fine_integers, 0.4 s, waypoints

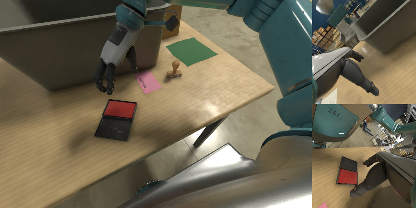R 436 -66 140, 7 9 -99, -44 90 5, 92, tips 15 -8 124, 21 98 127, 4 101 125. L 481 289 243, 0 0 -100, -100 0 0, 96, tips 15 12 123, 21 -106 124, 4 -106 125. Head -27 55. Camera 153 -33 401, 51 -26 -82, -45 -89 0
43611,-6638,13955,-6801,29729,1089,9202,1544,-753,12414,2081,9769,12663,366,10130,12544,48057,28926,24297,-22229,22199,12,9600,1517,1195,12311,2122,-10564,12425,408,-10617,12530,-4689,9603

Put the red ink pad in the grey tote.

41074,-3088,7707,-13799,26999,1569,9163,1552,-741,12418,2100,10061,12563,356,10195,12534,48046,28949,24303,-22228,22198,5,9600,1515,1195,12311,2122,-10564,12425,408,-10617,12530,-4689,9603
